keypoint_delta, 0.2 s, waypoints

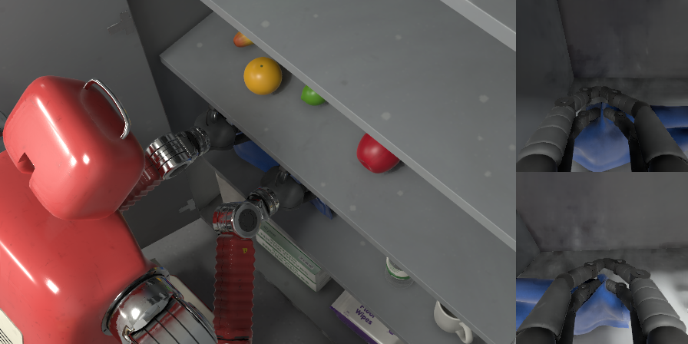R 6 1502 803, 68 33 65, 69 0 -72, 0, tips 18 -2 146, 18 7 148, -18 10 146, -18 -9 146. L -129 1502 943, 70 34 63, 67 0 -74, 0, tips 18 3 146, 18 -5 148, -18 -9 146, -18 9 146. Camera 2071, -7 88 47, 100 8 0

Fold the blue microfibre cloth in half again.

R465487471506474506506474506t500534474i500451457m500452461r500547463 L465487471506474506506474506t500466474i500548457m500546462r500453462
